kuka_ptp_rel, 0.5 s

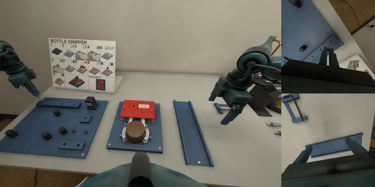R joints 95 69 -91 115 -87 93 -39, 400 -310 937, 0 0 -100, -100 9 0, 110. L joints 98 61 -102 60 -84 88 -60, 517 516 921, 0 0 -100, 85 52 0, 8. Torso joints 345. Base. Head 0 42. Camera 113 0 1279, 74 0 -67, 0 -100 0

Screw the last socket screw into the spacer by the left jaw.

L: PTP_REL {A1 3.15, A2 0.15, A3 2.25, A4 24.73, A5 -0.34, A6 2.72, A7 67.52}
L: GRIP(0.0)
